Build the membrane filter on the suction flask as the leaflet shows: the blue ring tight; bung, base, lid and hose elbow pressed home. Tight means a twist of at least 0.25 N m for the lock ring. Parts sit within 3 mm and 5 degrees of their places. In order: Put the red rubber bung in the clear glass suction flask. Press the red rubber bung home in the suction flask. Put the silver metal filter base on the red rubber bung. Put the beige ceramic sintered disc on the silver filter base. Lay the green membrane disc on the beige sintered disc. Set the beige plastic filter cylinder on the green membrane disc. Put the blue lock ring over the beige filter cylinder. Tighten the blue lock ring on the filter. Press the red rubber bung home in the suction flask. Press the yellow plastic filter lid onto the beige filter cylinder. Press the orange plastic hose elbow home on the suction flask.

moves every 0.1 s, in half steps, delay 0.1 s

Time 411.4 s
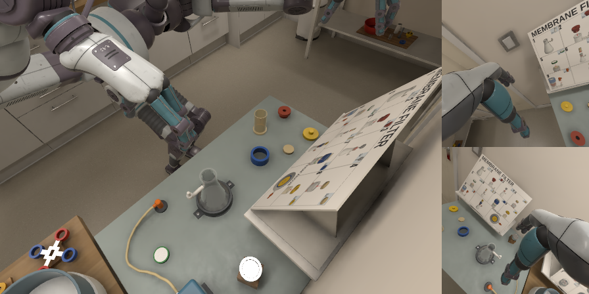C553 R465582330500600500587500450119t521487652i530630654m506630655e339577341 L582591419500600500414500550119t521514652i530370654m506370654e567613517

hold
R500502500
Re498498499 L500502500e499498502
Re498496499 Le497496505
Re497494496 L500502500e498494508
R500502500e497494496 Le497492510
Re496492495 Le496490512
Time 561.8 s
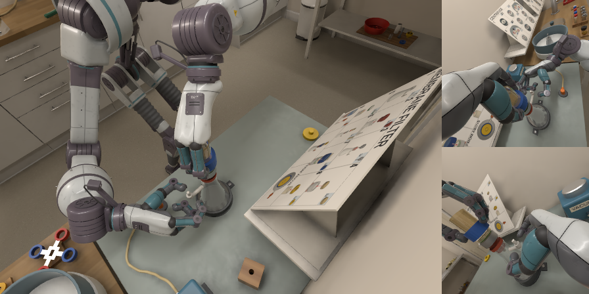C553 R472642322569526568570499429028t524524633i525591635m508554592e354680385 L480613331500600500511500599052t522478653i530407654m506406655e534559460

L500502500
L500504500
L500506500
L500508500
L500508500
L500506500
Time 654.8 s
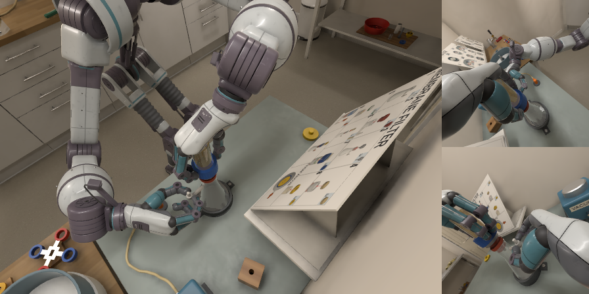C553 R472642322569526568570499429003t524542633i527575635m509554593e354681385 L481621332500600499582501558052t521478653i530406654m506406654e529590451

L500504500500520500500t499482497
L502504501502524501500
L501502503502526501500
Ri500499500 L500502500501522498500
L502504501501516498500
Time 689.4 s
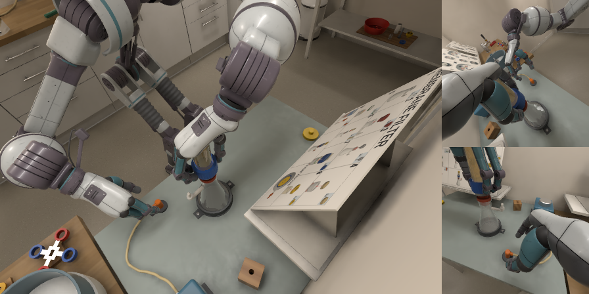C553 R436650323530590531572500430043t521515653i521601655m509554593e321658381 L481623332500600499587500550051t520479653i530409654m505408654e529577450

L503522499
L503520499
L504518497
L504516497
hold
hold
L503516499
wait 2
L504514497
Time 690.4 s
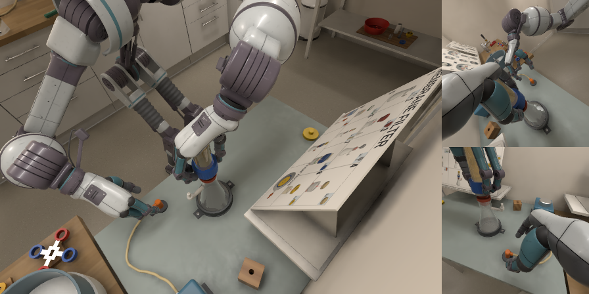C553 R437650322530590531572500430043t521515653i521601655m509554593e321658381 L481623332500600499587500550051t520479653i530409654m505407654e529577451

L504510497
L504508497
L504506497
L503504499
L501502498
L501500498
L501498498
L501496498
L501494498
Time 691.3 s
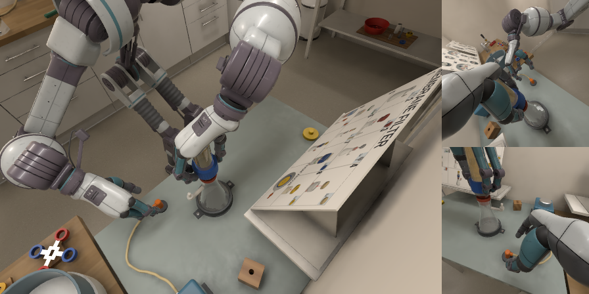C553 R437650322530590531572500430043t521515653i521601655m509554593e321658381 L481623332500600500587500550051t521479653i530409654m505407654e528577450

L500494500
hold
hold
hold
Lt502472495i499517497
hold
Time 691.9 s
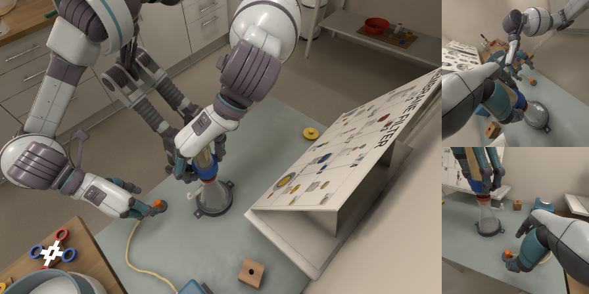C553 R437650322530590531572500430043t521515653i521601655m509554593e321658381 L481622332500600500587500550051t521479653i530409654m505407654e528577450

hold
hold
L501494498t502474495i499515497m501510498
L501490498t502475495
L501484498
L500482500t502476495e498484499
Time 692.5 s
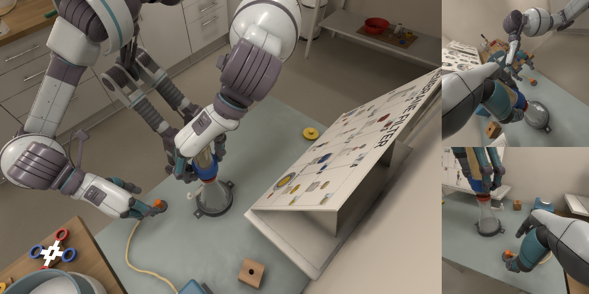C553 R437650322530590531572500430043t521515653i521601655m509554593e321658381 L481621332500600500587500550051t521479653i530409655m505407655e528576450

L501478503i499514497
L501476503
L501474503
L500474500
L500472500
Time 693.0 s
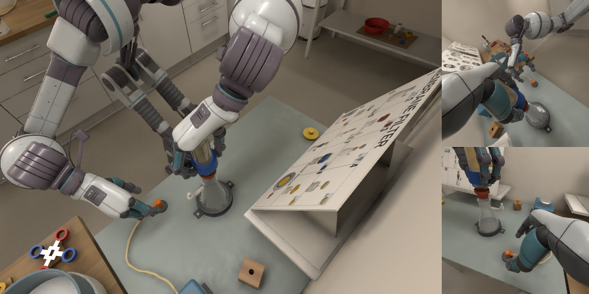C553 R437650322530590531572500430043t521515653i521601655m509554593e321658381 L481616332500600500587500550051t521479653i530409655m505407655e528573450

L500472500
L500472500e496472500
L498474499
L498474499e495466502
L499476502
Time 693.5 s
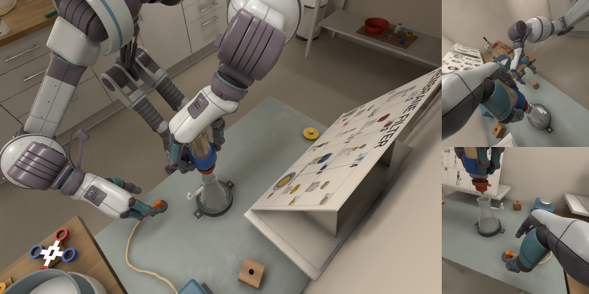C553 R437650322530590531572500430043t521515653i521601655m509554593e321658381 L481609332500600500587500550051t521479653i530409655m505407655e527567450

L502476501e497474501
L502478501
L500482500
L500488500
hold
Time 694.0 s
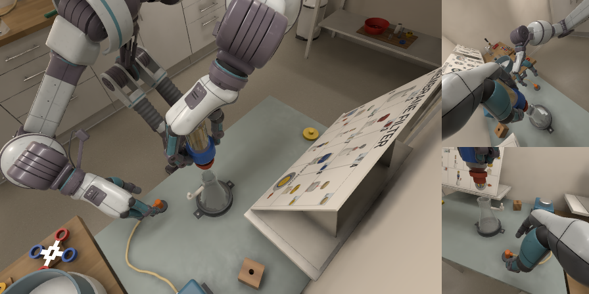C553 R437650322530590531572500430043t521515653i521601655m509554593e321658382 L481604332500600500587500550051t521479653i530409655m505407655e526563450

L500496500
hold
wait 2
L500502500
L500504500
L500510500
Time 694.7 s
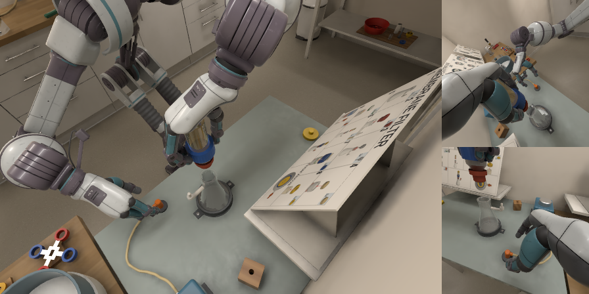C553 R437650322530590531572500430043t521515653i521601655m509554593e321658382 L481604332500600500587500550051t521479653i530409655m505407655e526563450

L500516500
L500522500e504508500
L500524500
L500524500
L500524500
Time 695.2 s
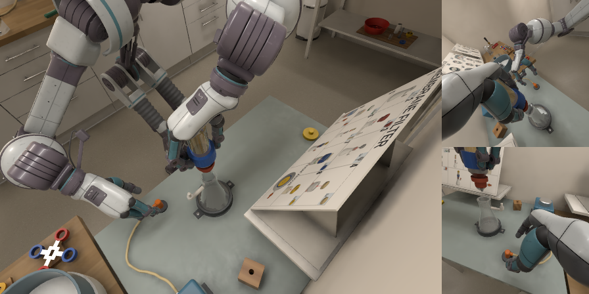C553 R437650322530590531572500430043t521515653i521601655m509554593e321658381 L481609332500600500587500550051t521479653i530409655m505407655e527566450

L500526500
L500526500
L500524500e502508501
L500520500
L499514502
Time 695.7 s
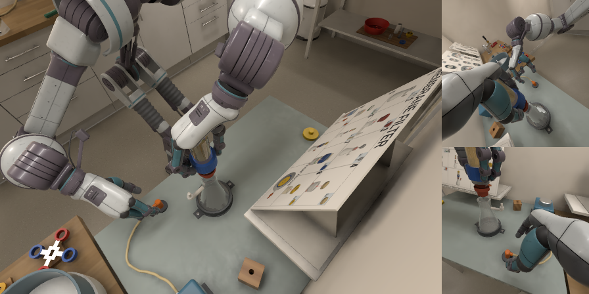C553 R437650322530590531572500430043t521515653i521601655m509554593e321658381 L481615332500600500587500550051t521479653i530409655m505407655e527569450

L498514504
hold
L500500500
hold
hold
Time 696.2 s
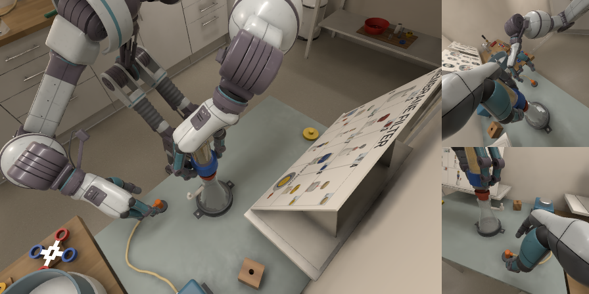C553 R437650322530590531572500430043t521515653i521601655m509554593e321657382 L481618332500600500587500550051t521479653i530409655m505407655e528570451

hold
hold
L498500499
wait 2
L500502500
L500504500
L500506500
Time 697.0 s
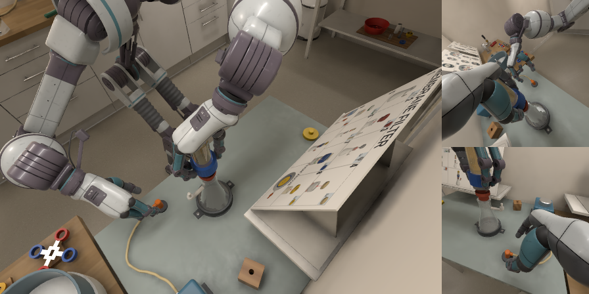C553 R437650322530590531572500430043t521515653i521601655m509554593e321657382 L481619332500600500587500550051t521479653i530409655m505407655e528571450

L500504500
L500504500t501476496m501511497
L500504500
L500504500
L500504500
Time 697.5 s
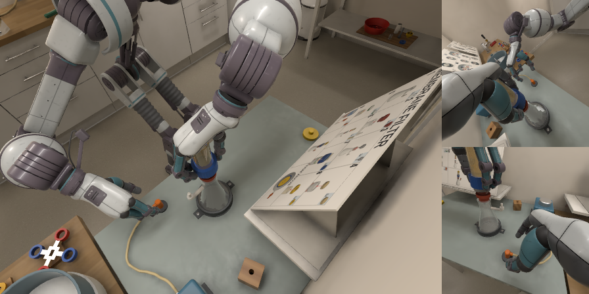C553 R437650322530590531572500430043t521515653i521601655m509554593e321657382 L481620331500600500587500550051t521479653i530409654m505407655e528572450

L500504500
L499504502
L499504502
L500504500
L500506500
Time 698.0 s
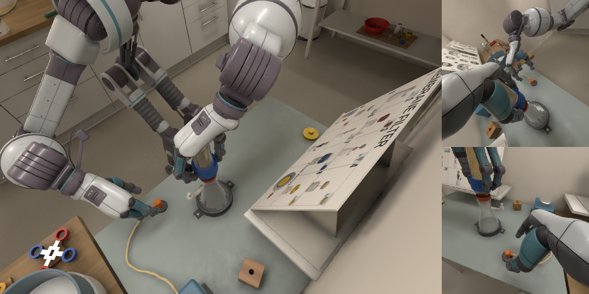C553 R437650322530590531572500430043t521515653i521601655m509554593e321657382 L481621332500600500587500550051t520479653i530409654m505407655e528573450

hold
L499504502
hold
L498504499
L498504499
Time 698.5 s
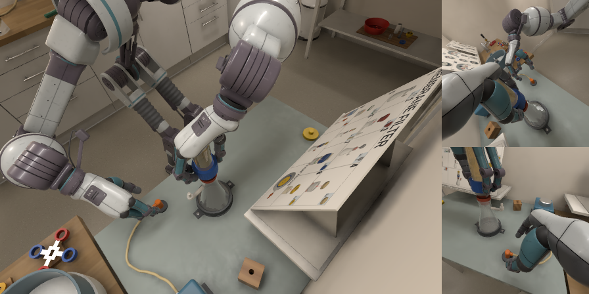C553 R437650322530590531572500430043t521515653i521601655m509554593e321657382 L481623332500600500587500550051t520479653i530409654m505407655e528573450

L498506499
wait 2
L499506497t501474495i499514497
L499512497
L499518497
L501520498
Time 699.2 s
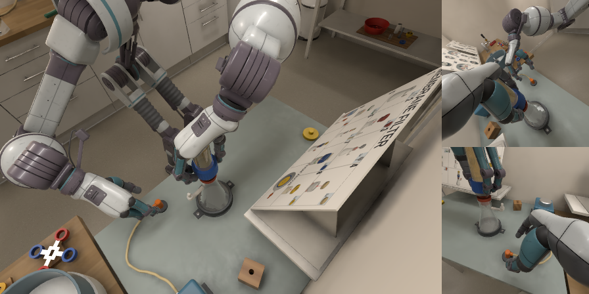C553 R437650322530590531572500430043t521515653i521601655m509554593e321657382 L480623332500600500587500550051t520480653i530410654m505408654e528574450

L501522498
Lt501471494i499515497
L499524497t503470494
Li499516497
Lt503469494
hold
L501526498
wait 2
L500524496
hold
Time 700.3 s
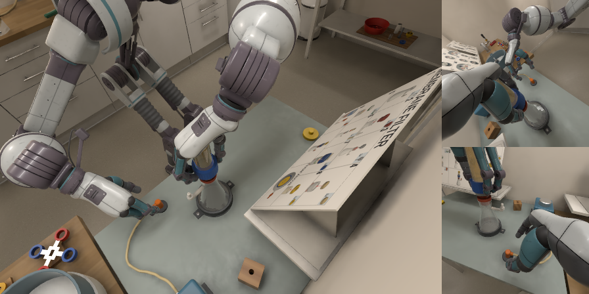C553 R436650323530590531572500430043t521515653i521601655m509554593e321657382 L480623332500600499586500550051t520480653i530410654m505408654e528574450

L499526497
hold
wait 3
L502510496
L502514496
L500514496
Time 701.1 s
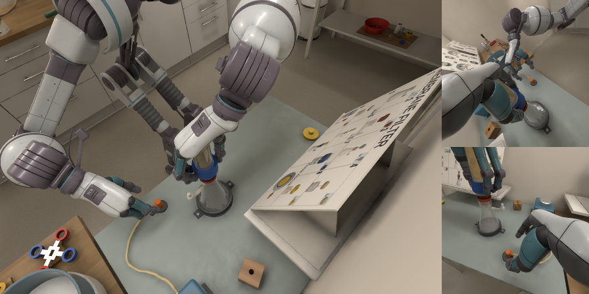C553 R437650322530590531572500430043t521515653i521601655m509554593e321657382 L480623332500600500587500550051t521480653i530410654m505408654e528574450

L502510496
L500504496t503471494
L500500496
L499500497
hold
hold
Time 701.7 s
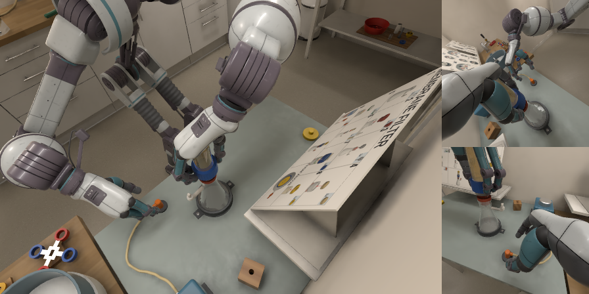C553 R437650322530590531572500430043t521515653i521601655m509554593e321657382 L480623331500600500587500550051t521480653i530409654m505408654e528574450

Lt502472495i499515497m501509498
hold
L501502498t501486498i500508499m500505499
Lt500501500i500501500m500501500
Li500499500m500499500
hold
Lt500499500i500499500m500499500
Lt499500500i500499500m500499500
Lt500504500i500495500m500495500
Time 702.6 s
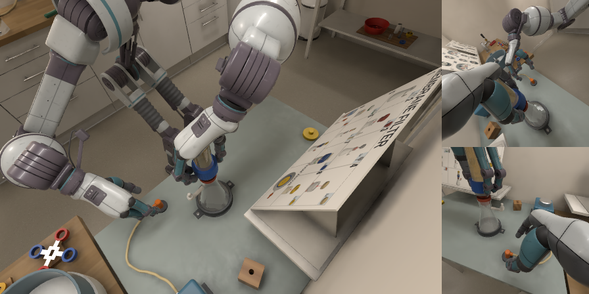C553 R437650322530590531572500430043t521515653i521601655m509554593e321657382 L481623331500600500587500550056t521483654i531407655m505406654e528575450

Lt500506500i499490500m500493500
Li499493500m501494500
Lt500501500
Lt500498500
hold
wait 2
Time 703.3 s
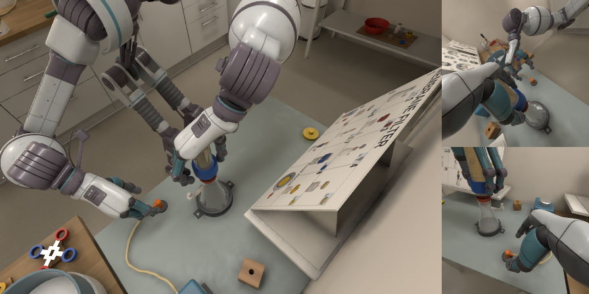C553 R437650322530590531572500430043t521515653i521601655m509554593e321657382 L480623331500600500587500550067t521486654i530399655m506399655e528575450

L502498501
L502496501
L502490501
L500486500
L500480500
L500480500
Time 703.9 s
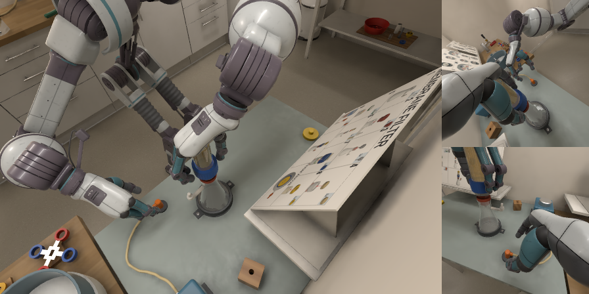C553 R437650322530590531572500430043t521515653i521601655m509554593e321657382 L481621331500600500587500550067t521486654i530399655m506399655e528574450

L502478501e498484499
L504480502
L503480504
L503484504
L501486503
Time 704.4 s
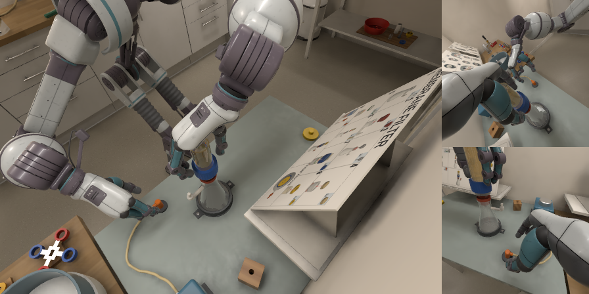C553 R437650322530590531572500430043t521515653i521601655m509554593e321657382 L481615332500600500587500550067t521486654i530399655m506399655e528570450

L502490501502500501500
hold
hold
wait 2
Lt500497500i500503500m500504500
Lt500493500i500507500m500507500
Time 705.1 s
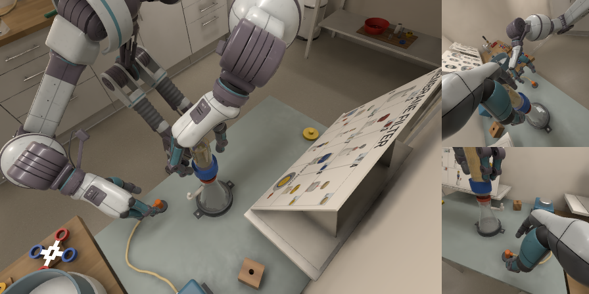C553 R437650322530590531572500430043t521515653i521601655m509554593e321657382 L481614332500600501587500550066t521485654i530399655m506399655e527570450

Lt500490500i500510500m500510500
Lt500489500i500511500m500510500
Lt500490500i500506500m500506500
Lt500497500i500505500m500505500
Lt500497500i500504500m500499500
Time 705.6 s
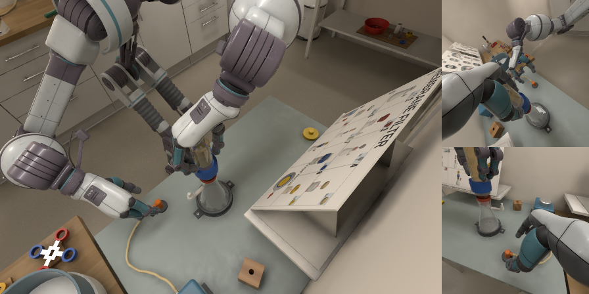C553 R437650322530590531572500430043t521515653i521601655m509554593e321657382 L481614332500600501587500550041t522473654i530411655m506411655e527570450

Lt500498499i500502499m500501499
L500500500t500492498i500504499m500503499
Lt501488497i500507498m500505499
Lt501492498i500505499m500503499
Lt500492498i500506499m500504499
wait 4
L500500500
L502504501
L502506501
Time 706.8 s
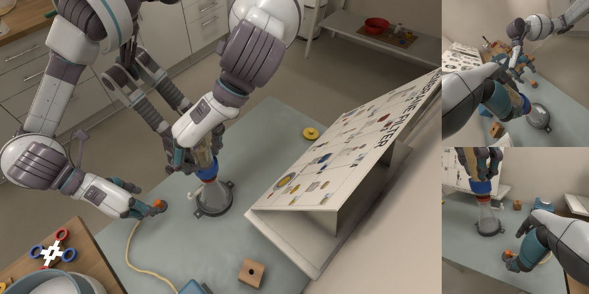C553 R437650322530590531572500430043t521515653i521601655m509554593e321657382 L481614332500600500587500550037t522470653i530414654m506413654e528570450

L502508501
L500510500t501490499i499506499m500504499
L500512500t501489498i499507498m500505499
L502514501t501487498i499508498
L503516499
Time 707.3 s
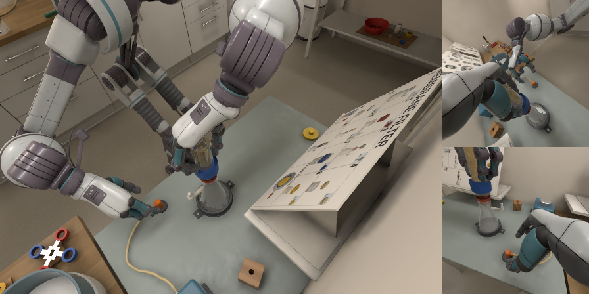C553 R437650322530590531572500430043t521515653i521601655m509554593e321657382 L481615332500600500587500550036t521470653i530415654m505413654e528571451

L503516499m501505499
L502518501
L502520501e502502501
L502524501
L502526501
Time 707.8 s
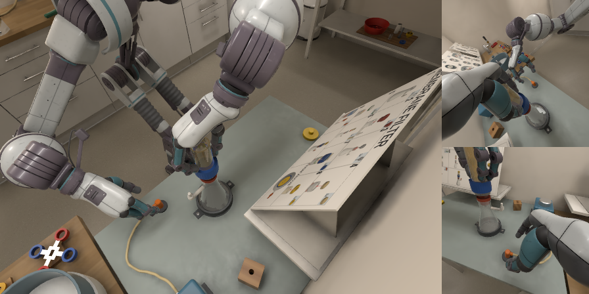C553 R436650322530590531572500430043t521515653i521601655m509554593e321657382 L481615332499600500587501550035t521469653i529415654m506413654e528570451

L502530501
L502532501
L503534499
L504536500
L504540500
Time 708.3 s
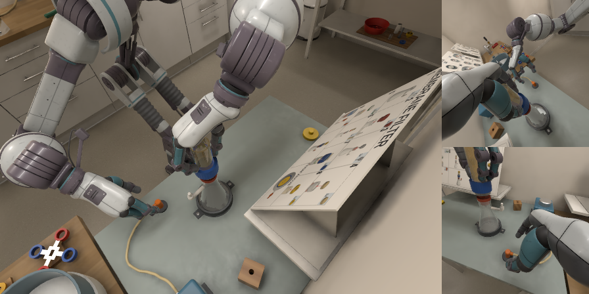C553 R436650323530590531572500430043t521515653i521601655m509554593e321657382 L481615332499600499586502550035t521470653i529416653m506413653e528571451

L503542499
L503546499
L503548499
L505504496503500499500
hold
L502506496
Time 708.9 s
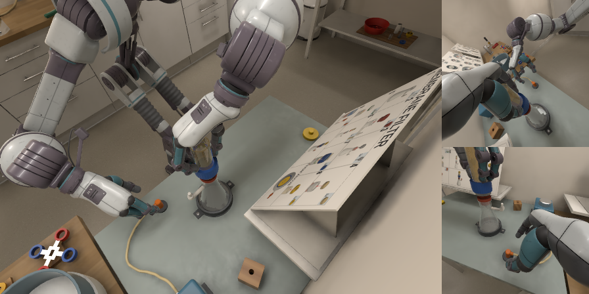C553 R436650323530590531572500430043t521515653i521601655m509554593e321657382 L481615333498600499586502550035t521470653i529415654m506413654e528572451

hold
hold
hold
hold
L502504501502502496500
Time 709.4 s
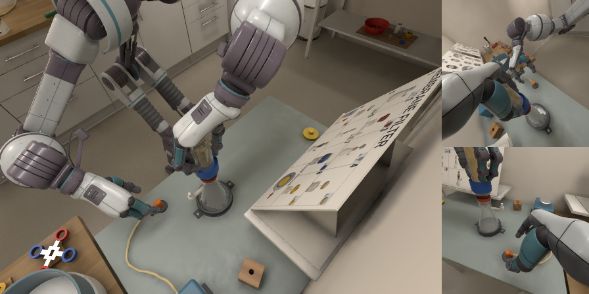C553 R437650322530590531572500430043t521515653i521601655m509554593e321657382 L481615332498600499586502550036t522470653i529415654m506413654e528572451

L499502502
L500500500
hold
L501498498
L500496500t500492498i500505499m500504499
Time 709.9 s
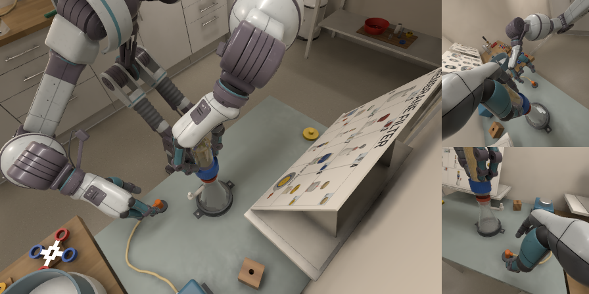C553 R437650322530590531572500430043t521515653i521601655m509554593e321657382 L481615332500600500587500550036t522470653i529415654m506413654e528571451

L500494500
L501494503
hold
hold
L500498500
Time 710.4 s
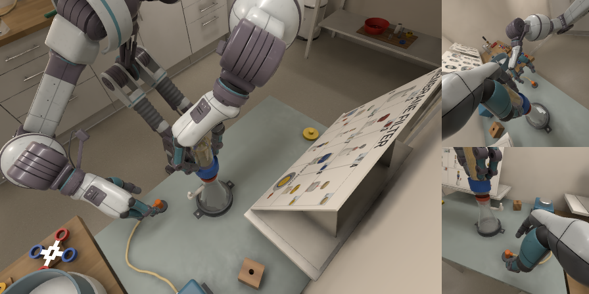C553 R437650322530590531572500430043t521515653i521601655m509554593e321657382 L481614333500600500587500550036t522470653i530415654m505413654e528571451

hold
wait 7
L499496502
L499494502
L500492500
L500492500
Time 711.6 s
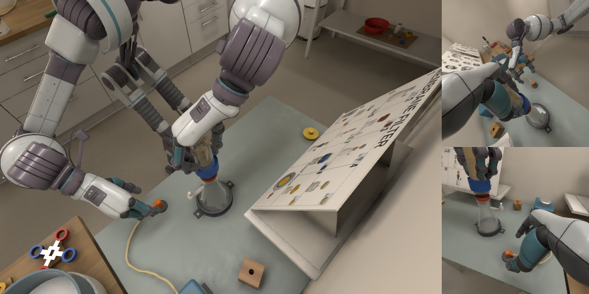C553 R437650322530590531572500430043t521515653i521601655m509554593e321657382 L481614333500600500587500550036t522470653i530415654m505413654e528571451

L500494500
L500494500t499491498
L500494500t499489498i500506499m501505499
Lt499488498i500507499
Lt500487497m501506498
